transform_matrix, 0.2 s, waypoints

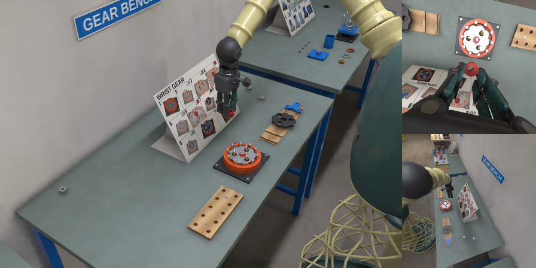R 624 -183 222, 0 0 -100, 46 89 0, 27. Base. Camera 455 971 1019, 18 -76 -62, -98 -22 -1
matrix: -0.890 0.457 -0.001 0.624 0.457 0.890 -0.004 -0.183 0.000 -0.004 -1.000 0.222; gripper: 0.027
base: 0.000 0.000 0.000

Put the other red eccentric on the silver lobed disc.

matrix: -0.986 0.167 -0.002 0.598 0.167 0.986 0.001 -0.158 0.002 0.000 -1.000 0.193; gripper: 0.021
